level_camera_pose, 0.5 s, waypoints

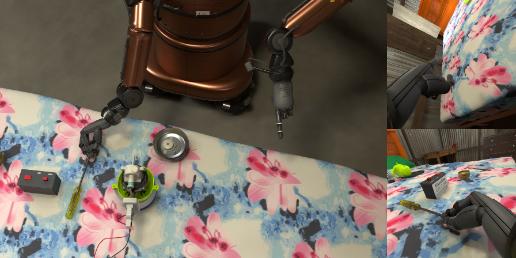R -303 1251 548, -7 52 -85, -100 0 9, 0, tips 11 32 105, 19 37 104, 5 45 105, -8 35 50. L 252 1115 600, 20 96 -20, 0 21 98, 5, tips 19 -60 89, 22 -120 82, 4 -34 54, -8 -32 49. Camera 1273, 1 89 45, 100 -1 0
R424813387493552415400500509000t500500500i500500500m500500500r500500500 L563779400520596480500521598005t500500500i500500500m500500500r500500500

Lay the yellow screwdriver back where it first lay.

R424814386t502507498i500503500m500496498 L563779400519596479500521598003
